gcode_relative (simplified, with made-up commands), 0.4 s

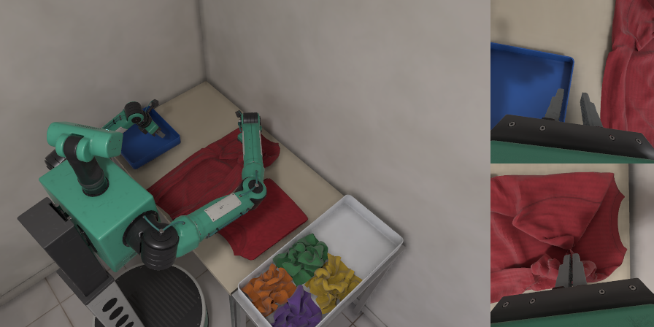R 769 4 106, 16 16 -97, 99 -8 15, 3. L 513 333 150, 42 -6 -90, -14 -99 0, 30. Base. Camera -163 -810 1543, 46 41 -79, 67 -74 0

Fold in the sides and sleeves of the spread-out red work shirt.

T1 G91 G1 X-3.4 Y-55.2 Z17.3 A-3.8 B-1.1 C3.9 S0.4
